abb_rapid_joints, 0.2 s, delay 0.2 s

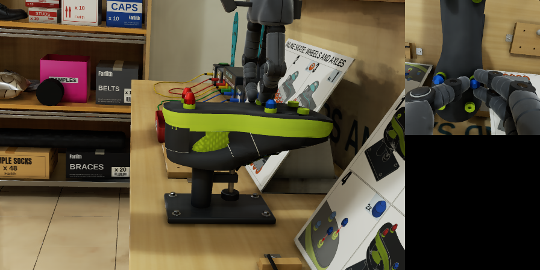R joints 144 25 -118 100 -81 46 65, 697 -114 209, 0 0 -100, -4 100 0, 4, tips 0 -15 176, 15 11 178, -15 12 178. Torso joints 325. Base. Camera 473 -968 359, 14 96 -26, 99 -13 7
MoveAbsJ [143.7,24.8,-118.2,100.2,-80.6,46.0,64.5], vmax, fine, tool0;
g_MoveTo 4.3;
Set_thumb [0.0,-15.0,176.2];
Set_index [15.2,11.1,177.8];
Set_middle [-15.2,12.3,178.0];
Set_torso [324.7];
Set_base [0.0,0.0,0.0];

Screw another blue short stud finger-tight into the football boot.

MoveAbsJ [144.2,24.6,-118.9,100.5,-79.8,46.3,107.5], vmax, fine, tool0;
g_MoveTo 0.0;
Set_thumb [0.0,-9.1,173.8];
Set_index [15.2,8.0,175.7];
Set_middle [-15.2,7.3,176.1];
